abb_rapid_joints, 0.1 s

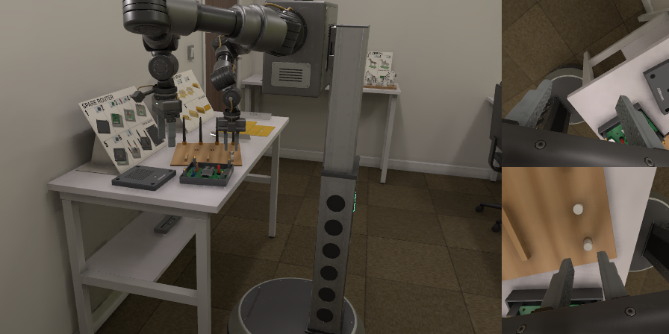R joints 78 16 -121 121 -65 -28 -97, 335 -146 70, 1 1 -100, -94 -33 -1, 30. L joints 108 56 -120 136 -72 -4 31, 370 348 238, 1 0 -100, 70 -71 0, 80. Torso joints 855. Base. Camera -197 1456 596, 25 -91 -34, -96 -28 2
T_ROB_R: MoveAbsJ [78.1,16.4,-121.3,121.3,-64.8,-27.9,-97.5], vmax, fine, tool0;
T_ROB_R: g_MoveTo 30.2;
T_ROB_L: MoveAbsJ [107.7,56.0,-120.3,135.7,-72.2,-4.4,31.3], vmax, fine, tool0;
T_ROB_L: g_MoveTo 79.9;
Set_torso [855.2];
Set_base [0.0,0.0,0.0];

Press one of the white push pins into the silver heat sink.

T_ROB_R: MoveAbsJ [78.0,17.3,-121.7,122.0,-64.8,-28.3,-97.8], vmax, fine, tool0;
T_ROB_L: MoveAbsJ [107.6,56.1,-120.3,135.6,-72.2,-4.4,31.0], vmax, fine, tool0;
